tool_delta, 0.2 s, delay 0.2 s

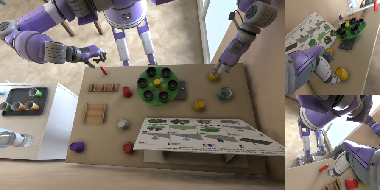R -300 607 426, 0 100 0, 74 0 67, 40, tips 15 19 125, 24 74 126, 6 74 126, -10 40 66. L 265 620 363, 0 100 0, 61 0 79, 60, tips 15 -9 124, 24 -84 126, 6 -85 125, -10 -40 66. Camera 721, -12 92 37, 99 13 0

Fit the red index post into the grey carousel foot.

R500500509500500500488t500505499i500493499m500494500r499500499 L500500500500500500499t500500500i500500500m501500500r500500500
